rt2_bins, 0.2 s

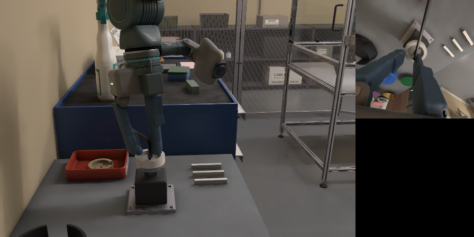R 510 -243 119, -13 15 -98, -78 -62 1, 24. Camera 354 342 392, 17 -92 -34, -98 -18 0

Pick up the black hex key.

0 129 125 129 125 125 130 187
